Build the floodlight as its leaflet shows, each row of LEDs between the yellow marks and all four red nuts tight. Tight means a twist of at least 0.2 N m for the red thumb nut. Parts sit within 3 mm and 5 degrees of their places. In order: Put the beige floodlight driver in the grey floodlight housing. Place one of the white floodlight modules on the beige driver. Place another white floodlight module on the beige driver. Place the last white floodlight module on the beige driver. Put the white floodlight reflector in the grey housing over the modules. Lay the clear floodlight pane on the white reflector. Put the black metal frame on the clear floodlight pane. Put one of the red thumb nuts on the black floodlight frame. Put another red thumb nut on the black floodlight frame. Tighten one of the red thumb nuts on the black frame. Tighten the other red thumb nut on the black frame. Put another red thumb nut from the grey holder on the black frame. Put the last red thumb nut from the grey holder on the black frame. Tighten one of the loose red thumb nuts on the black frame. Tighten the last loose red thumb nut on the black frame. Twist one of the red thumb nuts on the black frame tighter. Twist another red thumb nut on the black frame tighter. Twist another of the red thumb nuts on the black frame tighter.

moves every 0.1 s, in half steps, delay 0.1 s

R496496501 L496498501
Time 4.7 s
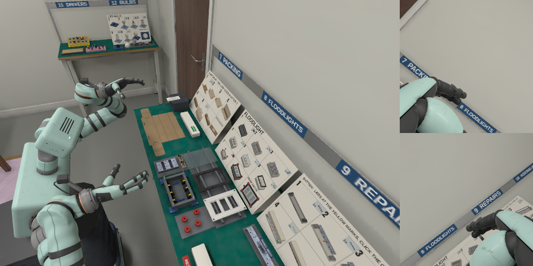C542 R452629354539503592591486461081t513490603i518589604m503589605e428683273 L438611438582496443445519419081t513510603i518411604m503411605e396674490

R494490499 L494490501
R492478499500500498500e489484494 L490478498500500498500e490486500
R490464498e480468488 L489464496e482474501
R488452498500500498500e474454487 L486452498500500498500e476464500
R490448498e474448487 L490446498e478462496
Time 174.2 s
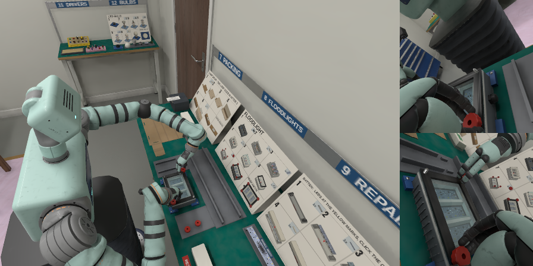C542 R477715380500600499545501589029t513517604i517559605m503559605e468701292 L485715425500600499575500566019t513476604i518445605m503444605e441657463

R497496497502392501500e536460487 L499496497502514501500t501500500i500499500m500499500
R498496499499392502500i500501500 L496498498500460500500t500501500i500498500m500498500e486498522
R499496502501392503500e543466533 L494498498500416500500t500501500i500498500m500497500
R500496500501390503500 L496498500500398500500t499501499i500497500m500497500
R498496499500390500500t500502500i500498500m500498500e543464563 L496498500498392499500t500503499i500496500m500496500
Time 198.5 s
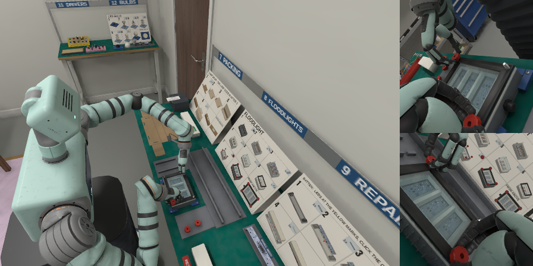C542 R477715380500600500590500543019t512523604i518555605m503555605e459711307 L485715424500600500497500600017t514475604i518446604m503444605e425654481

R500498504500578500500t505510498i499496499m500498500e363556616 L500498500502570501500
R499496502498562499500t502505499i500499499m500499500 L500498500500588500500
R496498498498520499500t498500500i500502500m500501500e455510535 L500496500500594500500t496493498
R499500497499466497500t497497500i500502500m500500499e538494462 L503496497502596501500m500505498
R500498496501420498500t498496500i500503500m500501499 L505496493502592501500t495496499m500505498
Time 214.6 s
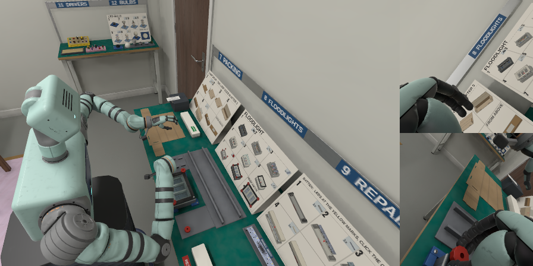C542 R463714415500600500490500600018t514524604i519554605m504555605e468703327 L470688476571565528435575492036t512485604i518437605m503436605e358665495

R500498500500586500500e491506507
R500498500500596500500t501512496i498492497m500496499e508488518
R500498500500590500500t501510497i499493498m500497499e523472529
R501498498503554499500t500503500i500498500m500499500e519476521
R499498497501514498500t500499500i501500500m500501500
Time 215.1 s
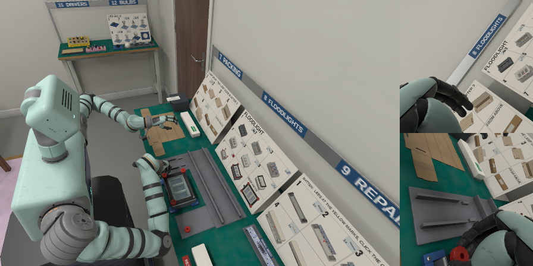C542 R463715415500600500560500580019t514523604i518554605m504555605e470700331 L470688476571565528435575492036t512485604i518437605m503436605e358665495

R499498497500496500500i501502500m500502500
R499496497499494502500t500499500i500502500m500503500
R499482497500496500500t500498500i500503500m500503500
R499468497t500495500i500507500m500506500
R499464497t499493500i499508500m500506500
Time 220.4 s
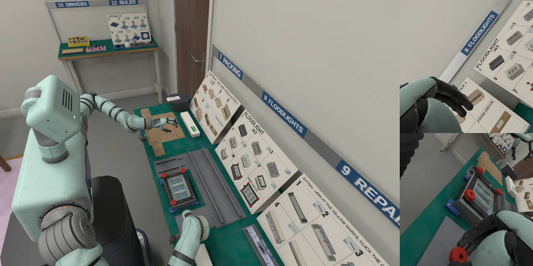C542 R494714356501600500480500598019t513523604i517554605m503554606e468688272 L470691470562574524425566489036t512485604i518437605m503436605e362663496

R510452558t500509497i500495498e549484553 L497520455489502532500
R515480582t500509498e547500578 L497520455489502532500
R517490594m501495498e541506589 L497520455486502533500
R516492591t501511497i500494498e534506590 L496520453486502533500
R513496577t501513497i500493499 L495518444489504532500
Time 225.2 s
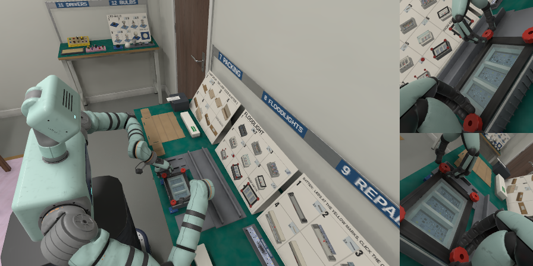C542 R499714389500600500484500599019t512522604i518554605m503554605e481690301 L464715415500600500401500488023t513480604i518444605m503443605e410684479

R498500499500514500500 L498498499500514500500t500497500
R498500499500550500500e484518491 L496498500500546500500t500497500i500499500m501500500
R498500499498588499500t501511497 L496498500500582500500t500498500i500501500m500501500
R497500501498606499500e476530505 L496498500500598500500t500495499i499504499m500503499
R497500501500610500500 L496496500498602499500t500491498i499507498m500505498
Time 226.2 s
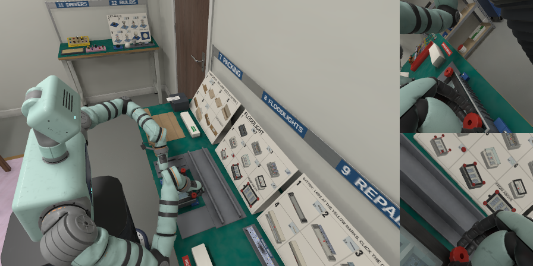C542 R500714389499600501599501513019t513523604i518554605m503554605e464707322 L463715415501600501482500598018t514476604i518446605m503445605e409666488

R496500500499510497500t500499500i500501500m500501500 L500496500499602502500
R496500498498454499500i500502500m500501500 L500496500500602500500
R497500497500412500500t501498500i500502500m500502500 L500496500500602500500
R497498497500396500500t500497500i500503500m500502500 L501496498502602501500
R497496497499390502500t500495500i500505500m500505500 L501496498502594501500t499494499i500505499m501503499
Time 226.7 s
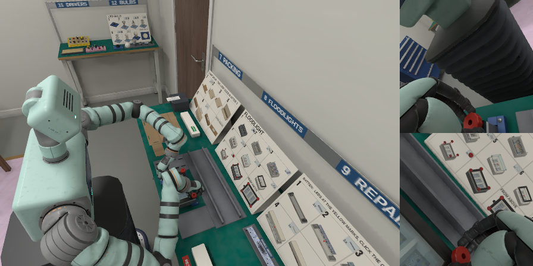C542 R500715389500600499582500557024t513521604i518557606m503557606e474699307 L463715415500600499571500570018t514477604i518446605m503446605e427664476

R497494497501390503500 L498496499502554501500t499498500i500502500m500501500
R499494497504392502500t500498500 L498496499502508501500t499500500i500499500m500499500
R499494497504392502500e521470487 L496498498500460500500t500501500i500499500m500498500
R499496497501392503500 L496498498500424500500t500502500i500498500m500497500
R498496499501392503500e526472537 L496498500500408500500t500502500i500497500m500497500
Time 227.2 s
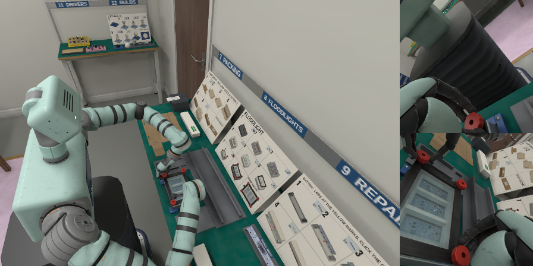C542 R499715388500600499492501600031t513517604i518561605m503561606e482688299 L464715415500600500566500575023t513479605i518444605m503444605e426664477

R500494500502392501500 L496498500500406500500t500503500i500496500m500496500
R500494500502392501500 L496496498500406500500
R498496499499392502500t500504500i500497500m500496500 L496498498498404499500m500497500e435510536
R498496499499392502500t500506500i500494500m500494500 L498498499499404497500i499498500
R500496500500392500500 L498498499499404497500t499501500
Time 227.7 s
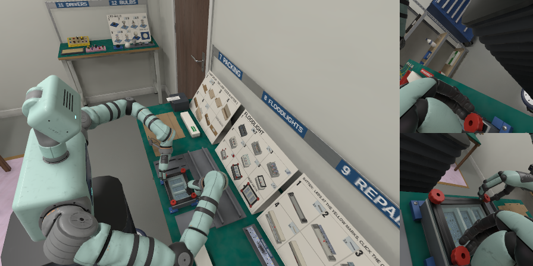C542 R500715388500600500410500544026t513520605i518559606m503558606e489678316 L463715415500600501480499598030t513482605i518440605m503439605e409666488

R500494500500392500500t500501500i500499500m500499500 L497496497498404499500e462508514
R500494500500400500500t500504499i500498499m500499499 L498496495498406499500
R500496500500440500500t500509498i500495499m500498499 L497498497500406500500m501500500
R498496499498490499500t500511497i500493498m500496498e501484513 L499498497501404498500t500496500i500503500m501503500
R497496497499544497500 L502496496501404498500t500494500i500505500m500505500
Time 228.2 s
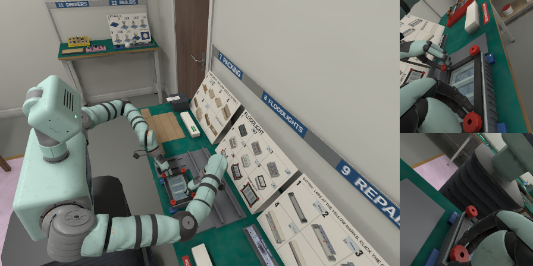C542 R500715388500600499402499481020t514523604i518555605m503555605e491669331 L463715415499600500410499544030t513482605i517439605m503440605e404672488

R497498497501588498500t500510497i500493498 L502496494501404498500i500505500m500505500e538556455
R496496498500604500500 L500498496503404499500t500499500i500501500m500501500
R496496498500608500500m501498500 L499496497503412499500t500495499i500503499m500501499
R496498498502608501500t502511498 L501494498503448497500t501492498i500505499m500502499
R496496500502608501500 L501496498503492497500t501489497i500507498m500503499
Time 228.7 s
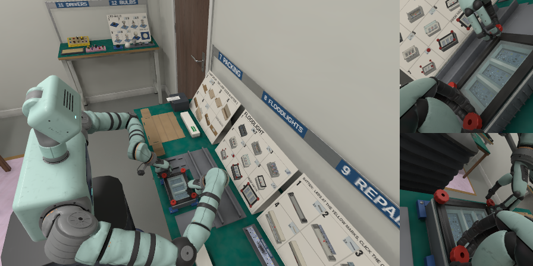C542 R500715388500600499427501569019t512523604i518554605m504555605e489678309 L464715414500600499405500469021t512477604i518444605m503443605e414684476

R496496500501608498500e476528427 L498498499502540501500
R497498501503608499500 L496498500502578501500t501489497m500503499
R497498503502608501500 L496496500500594500500
R497498501502606501500e482522480 L497496501500596500500m500504499
R497498501503606499500 L499498502498596499500
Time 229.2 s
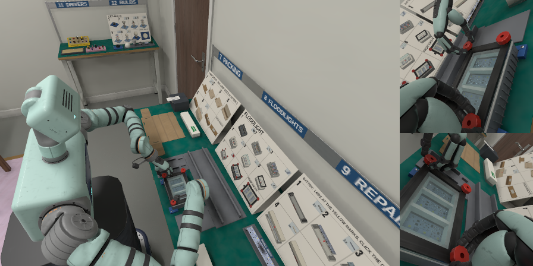C542 R500715388499600499522501598019t512523605i518554605m504555605e483684295 L463715414499600501406499534019t513476604i518446605m503444605e405674487

R497498501501608498500t504511497m500497499 L497496501498596499500
R499498502500610500500e487536553 L499496502498596499500
R499498502500610500500 L499496502498596499500
R499498502499608497500 L500496500498596499500e533490488
R499496502499600497500t502508498i499496499 L500496500497596501500
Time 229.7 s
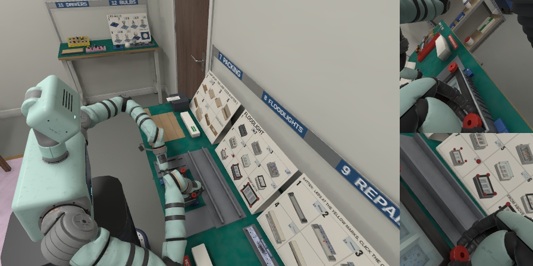C542 R500715389498600501595501530019t513523604i518554605m504555605e479694310 L463715415501600501471500596019t514476604i518445605m503445605e408664489

R499496502499560497500t500503500i500499500m500499500 L500496500499596502500
R497498501499508497500t500499500i500501500m500501500 L501496498500596500500t498491498m501503499
R496498498499454497500m500501500 L501496498500596500500
R496498498498412499500t501498500i500502500m500502500 L501496498500596500500
R497496497500396500500t500497500i500503500m500502500 L501496498500596500500
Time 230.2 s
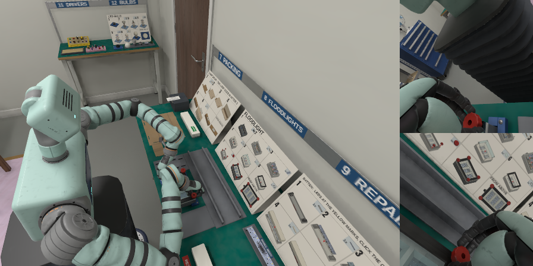C542 R499715389499600500592501539022t513522605i518556605m503557605e480692308 L463715416500600499558501582019t514476604i518445605m503444605e424664479

R497494497502392501500t500495500i500505500m500504500 L499496497502590501500t498493498i500504499m500503499
R497496497502390501500i500504500 L499496497502554501500t499498500i500501500m500501500
R499496497502390501500m500503500e513468464 L499498497502508501500t500501500i500499500m500499500
R499494497502392501500 L497498497500460500500t500501500i500499500m500498500
R501494498502400501500 L496498498500430500500t500502500i500498500m500498500
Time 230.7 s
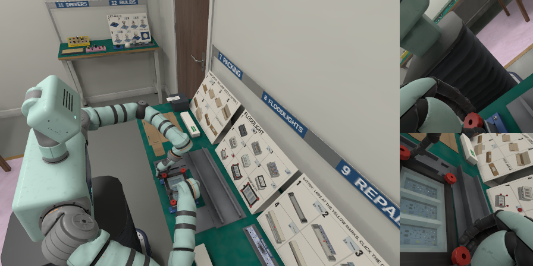C542 R499715388500600499513501599031t513517605i518561605m503561605e485681295 L464715415500600500577500563022t514478605i518444605m503444605e429663475

R500494500502438501500 L496498500500450500500t500502500i500497500m500497500
L496496500498482499500t500503500i500497500m500497500
L498496499t500502500
Lt499502500m500498500
R498498499500492500500 L499498497500494500500t499502500i500499500
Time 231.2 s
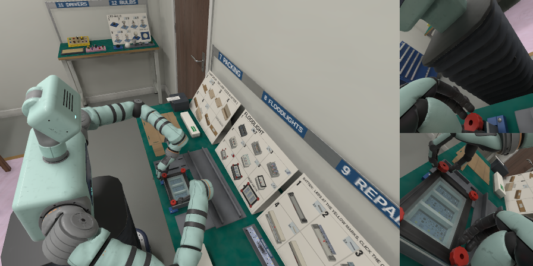C542 R499715388500600500486500599031t513517605i518561605m503561605e486679296 L463715415500600499561501579028t514481605i518441605m503440605e425664479

R498500499500454500500e506500528 L496498498500460500500i500499500
R498498499498414499500 L496498498500424500500i500499500
R498496499500396500500 L497498501500408500500
R500496500499392502500t500504500i499498500m500497500 L497498501500404500500
R500496500498392499500t500506500i499496500m500495500 L496498498498404499500i499499500
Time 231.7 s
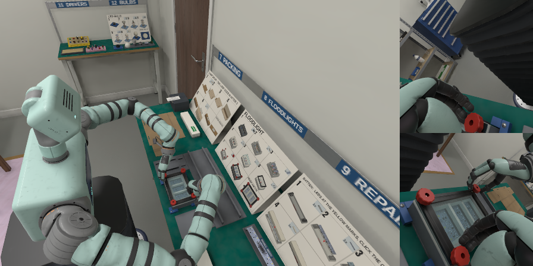C542 R500715388500600500421500561031t513518605i518561605m503561605e490675310 L463715415500600501498499600031t513482605i518440605m503439605e413664487

R499496497498392499500i500496500m500495500 L497496497499406497500
R499496497498392499500t499505500i500496500m500495500 L497496497501406498500e463504515
R501496498500400500500t499502500i500499500m500499500 L497498497498406499500
R500494500498442499500t499506498i500498499m500499499 L499498497498404499500
R498496499497492497500t500510497i500496499m500499499 L499496497501404498500t500496500i500502500m500503500
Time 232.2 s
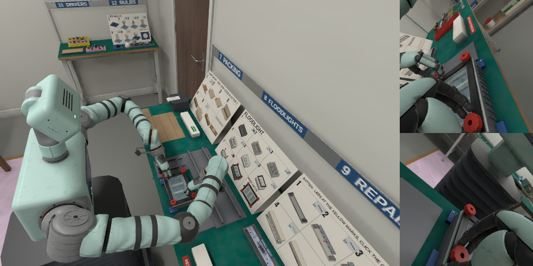C542 R500715388499600500402499479021t513522605i518556605m503556605e491666331 L463715415499600500420499560031t513482605i517439605m503439605e404667490

R497498497499546497500t500508498 L500496496501404498500t500494500i500504500m500505500
R497496497500588500500t500508498e502538434 L502496494501404498500
R495496496500604500500t501509498i499496499 L502496496503404499500t500496500i500504500m500505500
R494496498500608500500 L501494498503410497500t500500499i500504500m500503500
R496496500500610500500t502511497i499494498m500497499 L499494497503448497500t500498499i500499500m500501500
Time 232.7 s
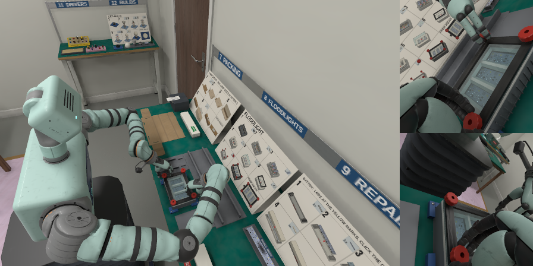C542 R500715388500600499415501552020t512523604i518555605m503555605e491674313 L464715415500600499403500474022t512478605i517444605m503445605e415680478

R496496500502608501500t503511497i500495499 L499496497503494499500t501493498i500501499
R496496500503608499500 L496498500502540501500t501489498i500503499m500502499
R497498501501608498500e480518440 L496498500502578501500t501490498
R497498503502608501500i500494498 L497498501500594500500i500504499m500504498
R497496503502608501500e485518479 L497498501498596499500i500504499
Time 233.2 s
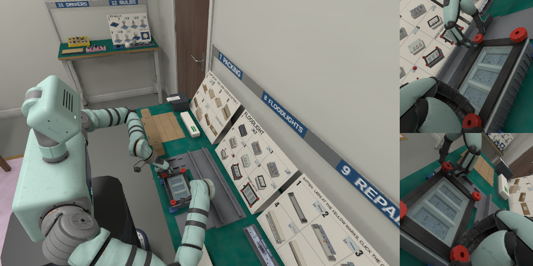C542 R500715388500600499502501600019t513524604i518555605m503555605e486679295 L463715414499600501401499517019t514476604i517445605m503444605e408675485

R497498503501608498500 L497498501498596499500t499491498i500505499m501505498
R497498503501608498500 L497496501498596499500
R497496501503608499500 L499496502498596499500i500503500
R499496502501610498500e485540572 L501496503498596499500
R499496502499610497500 L501496503498596499500
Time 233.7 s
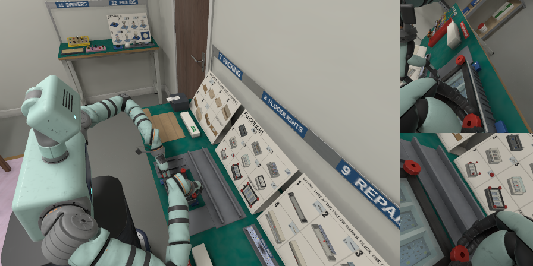C542 R500715389498600500587501549019t513524604i518555604m503555605e483687304 L463715415500600501454499589019t514476604i518446605m503445605e407662491

R499496502499600497500t502508498i499496499 L500498500497594501500e543506479
R499496502499558497500t501502500i500498500m500499500 L500498500499596502500
R499496502499508497500t500499500i500501500m500501500 L501496498500596500500
R498496499499456497500t500499500m500501500 L501496498500596500500t497491498i500504499
R497498497500412500500t501498500i500502500m500502500 L501496498499596502500
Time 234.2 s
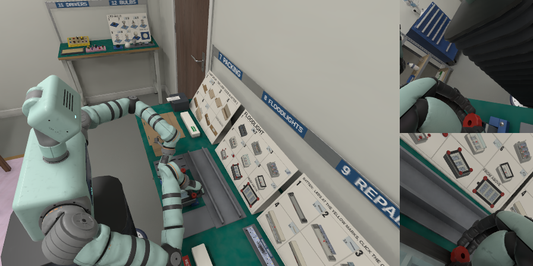C542 R500715389499600500598501520021t512522604i518556605m503556605e481691312 L463715416501600500542500591018t515476604i518445605m503444605e421662482

R497498497500394500500t500498500i500503500m500502500 L502496496499596502500
R497494497503392499500t500497500i500504500m500503500 L502496496500590500500t498493498i500503499m500504499
R498494495502392501500t500497500i500501500 L500498496503554499500t499497499i500501500m500501500
R500496496502390501500i500501500m500502500 L498498495502508501500t500501500i500499500m500499500
R499496497502392501500t500498500i500501500m500502500 L497496497500460500500i500498500m500498500
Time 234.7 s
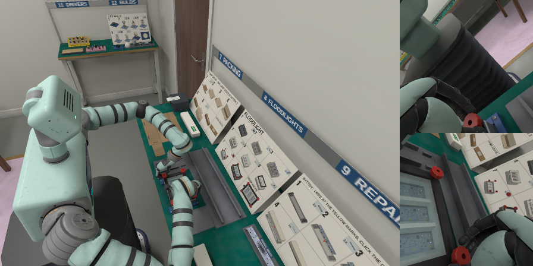C542 R499715389500600499533501594028t513519604i518559605m503560605e485680294 L463715416500600499585501553020t515477605i518445605m503444605e432661473

R501496498502392501500 L497498497500422500500t499501500i500498500m500497500
R501496498501392503500e514488538 L496498498500408500500t499501500i500497500m500497500
R498494499501392503500i500501500 L496498500500406500500t500504499i500496500m500496500
R498496499502392501500m501500500 L496498500498404499500t499505499
R498496499500392500500t500503500i499499500m501498500 L496498498498404499500i499497500
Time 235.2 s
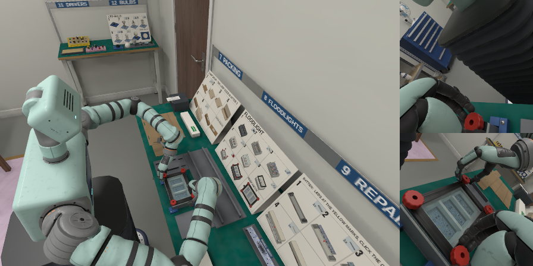C542 R500715388500600500436500577030t513518604i518561605m503561605e490675305 L463715415500600500516500599029t514481604i518441605m503440605e416663485

R498496499497392501500t500505500i499497500m500496500 L496496498498406499500t499502500
R500496500497390501500m500496500 L496498498498406499500t499500500
R500496500500390500500t500504500i500497500m500496500 L497498497500404500500
R501496498501400498500t500499500i500497500m500496500 L498498495500406500500
R499496497499442497500i500497501 L500496496499406497500e488542493
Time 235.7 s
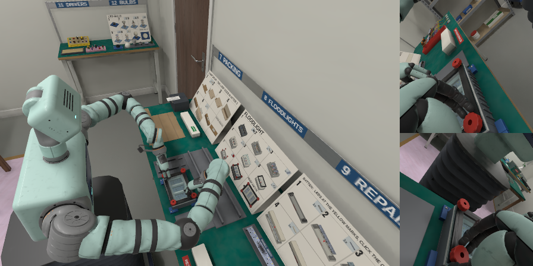C542 R500715388500600501401500486022t513522604i517557605m503556605e492667329 L463715415499600500432499573032t513483604i517439605m503439605e406662491

R498496499498490499500t499500500i500499501m500501500 L500496496501404498500t500498500i500502500m500502500
R497496497498544499500t500505499i500499500m500500499 L500496496501404498500t500495500i500504500m500505500
R497498497498588499500t500509498i500497498m500499499 L502496496501404498500
R498498495500604500500t501509498 L503496497503404499500i500504500m500505500
R497498497502608501500t502509498i500497499m500498500 L502496496504410500500t500497500i500504500
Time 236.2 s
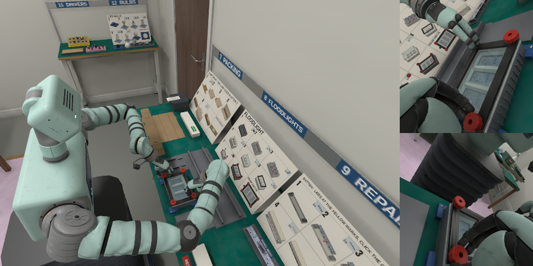C542 R500715388500600499406501533020t511522604i518555605m503555604e492670318 L464715415499600499400499490023t512479604i517443605m503444605e413676482

R496496498502608501500t503510498 L500496496503448497500t500501500i500501500m500500501
R494496498500608500500i500496499m500498500e481528416 L497496497503494497500t501497500i500501500m500501500
R494496500500608500500t504510498i500495499m500497499 L496498500503540499500t501493499i500503499m500502499
R495496502503608499500i500494499m500496499 L495498502502578501500t501490497i500505498m500503498
R495498502503608499500e486510455 L495498502500594500500t500491498
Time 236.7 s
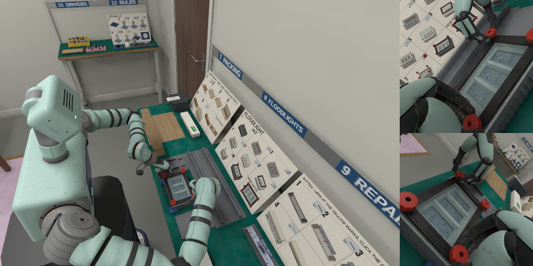C542 R500715388500600498481502598019t511524604i518556605m503555605e488675296 L464715414500600500400500498019t514476604i518446605m503444605e412675483

R495498502502608501500 L496496500500596500500t499491498i500506499m500505499
R495498502502608501500 L497496501500596500500
R495498502503608499500e490534528 L498496504498596499500
R497498503501608498500 L498496504498596499500i500504499
R497496503501602498500 L499496502498590499500
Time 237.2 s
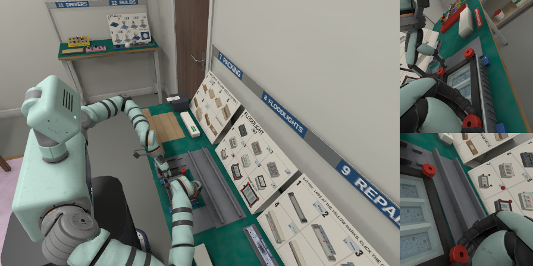C542 R500715388499600500575501567019t511524604i518555605m503554605e486682299 L463715414500600501438499579018t514476604i518447605m503445605e406661491

R497496503501564498500 L501496503496556498500
R498496504 L502496501
Lt497491498
hold
R497496503500508500500 L500496500500508500500t496491498i499503499m501503499
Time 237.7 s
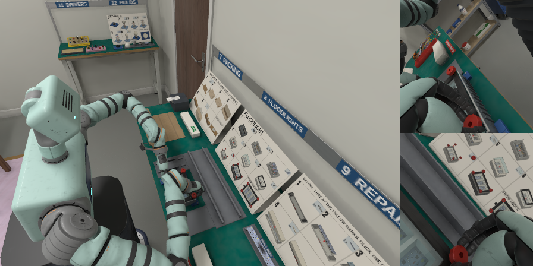C542 R500715389500600500590500543019t510523604i518555605m503554605e485684305 L463715415501600500459501591018t515477605i518447605m503446605e408659491

R497498503500546500500 L500498500502542501500t496492497
R498498504500578500500t504508498i499496499m501498499 L499498502502576501500t495493498i500502500
R498496504498556499500t501502500i500499500m500499500 L501498503500592500500t496494498i500501500m500502499
R498496504499508497500t500499500i500501500m500501500 L502498501499596502500t496492498i500503499m500503499
R497498501500454500500t500499500m500501500 L503496499499596502500t497491497i499504498m500504498
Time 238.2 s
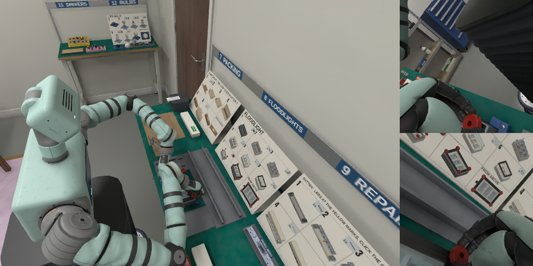C542 R500715389500600501600500508021t510522604i518556605m503555605e483688314 L463715415500600500525500597019t513476604i518446605m503445606e418660485

R496498498500412500500t500498500i500502500m500501500 L503496499500596500500
R497498497500396500500t500498500i500503500m500502500 L502496496501596498500m501505498
R498496495500392500500t500496500i500504500m500504500 L502496496502590501500t498494498i500504499m500504499
R498496495502390501500 L502496496502554501500t499498500i500501500m500501500
R500496496502392501500t501497500 L500496496500508500500t500500501i500499500m500499500
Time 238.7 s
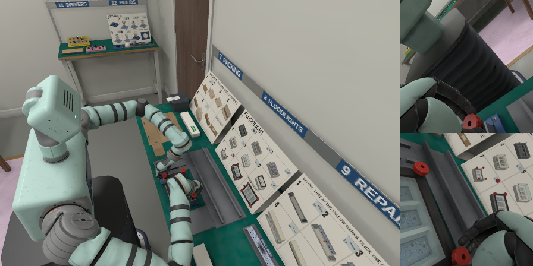C542 R499715389499600498552502586028t510519604i518560605m503560605e486679296 L463715416500600499585501552019t514476604i518446605m503444605e432659473

R499496497502392501500i500501500 L498496495500460500500t499501500i500499500m500498500
R501496498502392501500t502499500 L497498497500422500500t499501500i500498500m500497500
R501496498501392503500m501501500 L496498498500408500500t499502499i500498500m500497500
R498496499501392503500 L496498498500406500500t499503499i500496500m500496500
R498494499501392503500 L496498498500406500500
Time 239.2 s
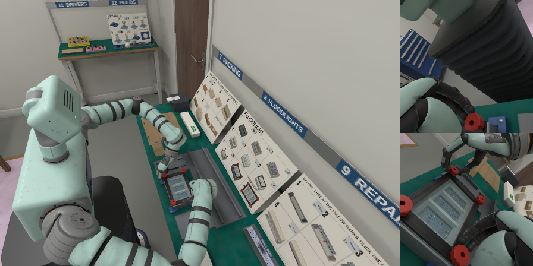C542 R500715388501600499453501588031t512517604i518561605m503561605e490673300 L463715415500600500534500594026t513480604i518443605m503441605e421661483

R498496499499392502500t501503500i500498500m500497500 L496496498498406499500t500502500i500498500
R498496499499392502500t500505500i500495500m500495500 L496496498499404497500i500499500m500499500
R498496499500390500500m500495500 L498498499499404497500i500499501
R498496499500390500500t500504500i500495500m500495500 L496498498498406499500i500498501
R501496498498400499500t500501500i500499500m500499500 L497498497500406500500
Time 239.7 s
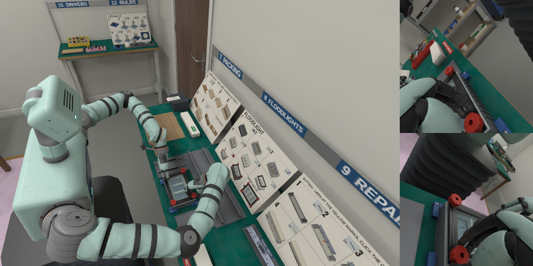C542 R500715388500600501400500504022t513521604i518556605m504556605e493667325 L463715415500600500446500584031t513482604i518440606m503439606e408658491

R501496498498440499500t500505499i500497499m500499499 L498498495500406500500i500499500
R498496499498490499500t500509498i499495499m500498499 L500496496501406498500t500498501i500504500m500503500e503556482
R497496497499546497500t501510497i499493498m500497498 L502496496502404496500t500496501i500507500m500506500
R495496496501588498500t501510497i499492498m500496499 L502496496501402498500t500496500
R497498497500604500500t501509498i500494498 L502496494503404499500t500494500m500505500
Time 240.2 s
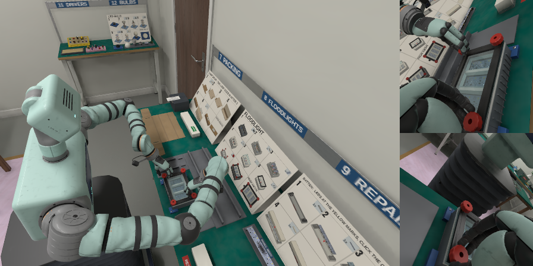C542 R500715388501600499401501514020t512522604i517555605m504555604e493667323 L463715415499600499400499508024t513480605i518444606m503443606e410671486

R497496497500608500500t501511498i500494499 L502496496503412497500t500496499i500503499m500501499
R496496498502608501500e488532408 L498496499503448497500t500493498i499505498m500501499
R496498500502608501500 L497496501504492500500t501491497i499507497m500503498
R496496500502608501500t503510498 L497498501502540501500i499506498e478478526
R497498501502608501500 L496498500502578501500i500507498m500505498
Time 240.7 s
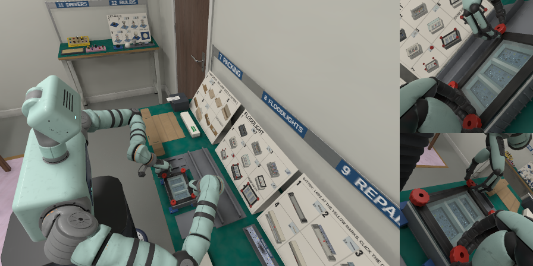C542 R500715388500600499461501592019t511524604i518555606m503555605e490673299 L464715414500600500402500481018t513476604i518446605m503444605e416675480

R497498503500608500500e487506458 L495496502501594498500t500491498m500504499
R495498502501608498500t503508498i499494498 L497496503500598500500t499492498
R497498501503608499500i499495498 L497496503500598500500
R497498501503608499500t503507498m500498499 L497498503498596499500
R497498501500608500500 L498496504498596499500
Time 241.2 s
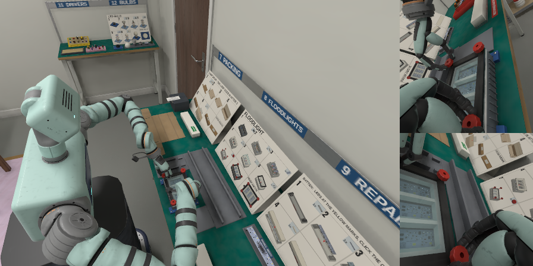C542 R500715389499600500560501580019t512523604i518555605m503555605e487676296 L463715414500600501425499566017t514476604i518448605m503444605e406661491

R499498502500608500500t503509498i500494499m500497499 L500496504498596499500
R499496502499608497500i500493498m500496499 L501496503498594499500e531494487
R499496502497600497500t502507498i500495498m500497499 L502496501500594500500
R499496502499558497500t500502500i499498500m500499500 L502496501499596502500
R499496502499508497500t500499500i499501500m500501500 L502496501499598502500t497491498
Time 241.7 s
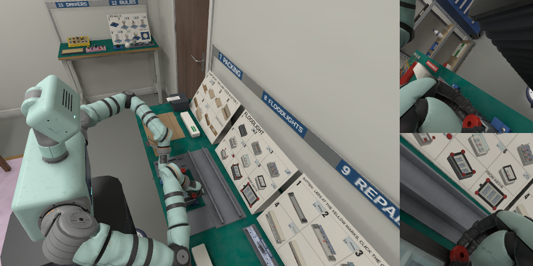C542 R500715389499600501600501506019t512523604i518555605m503555605e486684313 L463715415500600500506500600017t515476604i518447605m503445605e415658487

R498498499498456499500t501499500i500502500m500502500 L503496499500598500500
R496498498500412500500t501498500i500503500m500502500 L503496497500596500500
R497498497500394500500t500498500i500503500m500503500 L502496496500596500500
R498496495501392498500t500496500i500504500m500504500 L502496496500590500500t497493498i499504499m501503499
R498496495502392501500 L502496496500554500500t499498500i500501500m500501500
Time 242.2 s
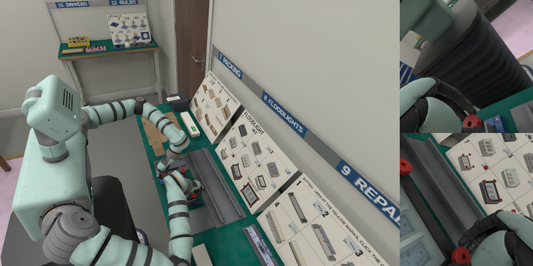C542 R499715389500600499568501573026t512520604i517559605m503559605e487678298 L463715416500600499582501557017t515476604i518447605m503445605e431658474

R500496496502392501500 L500496496500508500500t500501500i500499500m500499500
R499494497502392501500 L498498495500460500500i500499500m500498500
R499496497501392503500 L497498497500424500500t499502500i500498500m500497500
R501496498501392503500e511496537 L498498499500408500500t499501500i500498500m500497500
R500496500501392503500m501500500 L498498499500406500500t500503500i500496500m500496500
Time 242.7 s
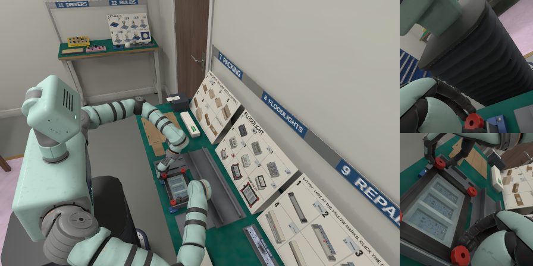C542 R500715388501600499472501596030t512518604i518561605m503561605e490671297 L463715415500600500551500586024t515479605i519445605m503442605e424659481

R498496499501392503500 L496496498500406500500e440492544
R498496499499392502500t500504500i500498500m500497500 L496496498499404497500t500503499
R498494499500392500500t500505500i500496500m500495500 L496498498499404497500t499501500i500498500
R498494499500392500500 L496498498498406499500i499498500
R498496499498390499500t500504500i500496500m500495500 L496498498500406500500t498500500
